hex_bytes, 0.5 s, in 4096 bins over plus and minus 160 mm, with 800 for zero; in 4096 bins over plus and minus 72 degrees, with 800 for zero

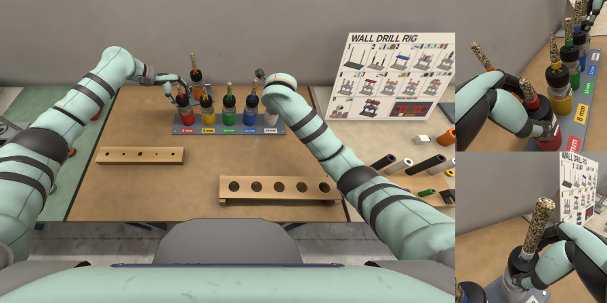R 172 469 467, -20 88 43, 91 1 41, 38, tips 10 11 104, 20 62 105, 6 62 105. L -159 469 472, 37 88 -29, -61 0 -79, 39, tips 15 -11 104, 20 -62 105, 6 -63 105. Base. Head 0 56. Camera 1395, 0 87 49, 100 0 0

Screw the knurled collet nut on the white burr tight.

80880680E8C87FC6847547CE73481080C8778117FF8718217EF80E8008C97FC66B7498158BD81680E76F8178037838157FE801801800800
